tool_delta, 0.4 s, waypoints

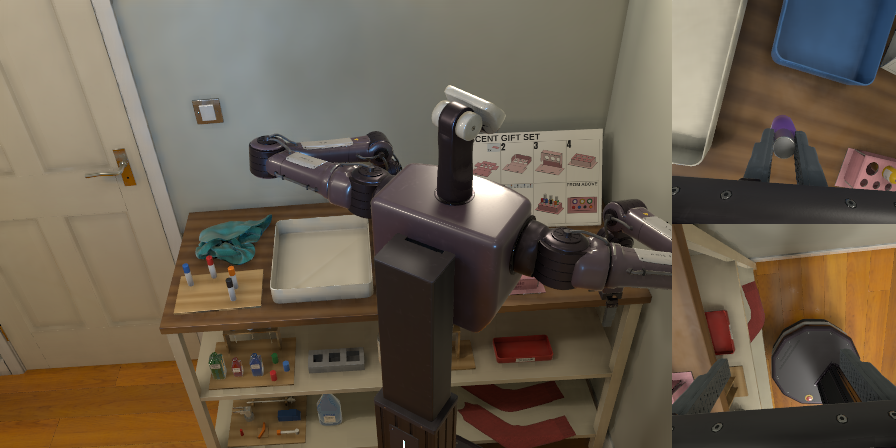R 554 1295 1206, 0 100 1, 0 1 -100, 110. L 71 1246 1533, 15 97 20, 96 -19 21, 19. Base. Camera 1440, -5 63 78, 100 9 0

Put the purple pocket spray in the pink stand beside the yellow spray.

R500500500 L448584518505501509491 B500500500
